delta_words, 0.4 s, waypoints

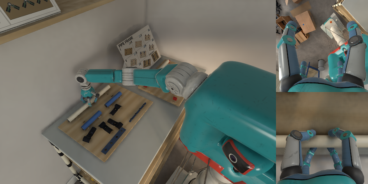R -306 790 720, 0 100 0, -98 0 -19, 41, tips 0 -28 123, 28 0 123, 0 26 123, -27 0 123. L 88 224 -28, 0 100 0, -74 0 67, 126, tips 0 73 123, 73 0 123, 0 -73 123, -73 0 123. Base. Camera 1616, 0 70 72, 100 0 0

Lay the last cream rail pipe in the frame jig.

R right 1 up 39 close 18t500514494i478500491m500479491r519500492 L right 0 tipaway 0 B500500500
